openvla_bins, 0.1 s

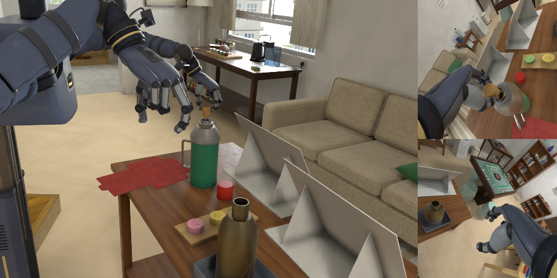R -86 -35 674, -5 93 37, 90 21 -39, 65, tips 15 7 124, 24 86 126, 6 86 126, -10 40 66, -22 39 60. L -6 -121 1417, -4 92 38, -97 -13 21, 30, tips 15 -23 124, 24 -69 125, 6 -68 125, -10 -43 56, -22 -42 51. Camera 749, 5 -92 -38

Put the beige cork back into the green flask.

128 128 128 128 128 128 171 128 128 128 128 128 128 128 128 128 128 128 128 128 128 128 127 129 129 126 131 121 41 128 128 128 128 128 128 128 128 128 128 128 128 128 128 128
